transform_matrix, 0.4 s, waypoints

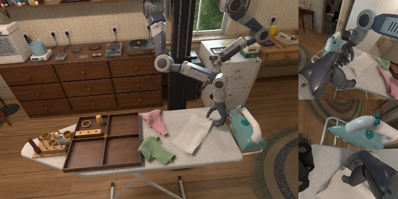R 448 71 909, -11 -47 -88, 51 73 -45, 40, tips 15 21 125, 21 78 127, 4 73 125, -13 73 122, -28 74 109. L 305 75 986, 40 -75 -53, -88 -47 0, 60, tips 15 -9 124, 21 -84 125, 4 -85 126, -12 -85 122, -28 -87 109. Base. Camera 1123 -302 1649, -77 3 -64, 8 100 -5
right matrix: -0.852 0.512 -0.113 0.448 0.500 0.729 -0.467 0.071 -0.156 -0.454 -0.877 0.909; gripper: 0.040; thumb: 0.015 0.021 0.125; index: 0.021 0.078 0.127; middle: 0.004 0.073 0.125; ring: -0.013 0.073 0.122; little: -0.028 0.074 0.109
left matrix: 0.252 -0.883 0.396 0.305 -0.470 -0.470 -0.748 0.075 0.846 0.003 -0.533 0.986; gripper: 0.060; thumb: 0.015 -0.009 0.124; index: 0.021 -0.084 0.125; middle: 0.004 -0.085 0.126; ring: -0.012 -0.085 0.122; little: -0.028 -0.087 0.109
base: 0.000 0.000 0.000

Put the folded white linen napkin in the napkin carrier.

right matrix: -0.832 0.555 0.003 0.447 0.530 0.795 -0.297 0.070 -0.167 -0.245 -0.955 0.910; gripper: 0.038; thumb: 0.015 0.021 0.124; index: 0.021 0.073 0.126
left matrix: 0.252 -0.883 0.396 0.305 -0.470 -0.470 -0.747 0.076 0.846 0.002 -0.533 0.986; thumb: 0.015 -0.010 0.124; middle: 0.004 -0.084 0.125; little: -0.027 -0.086 0.109
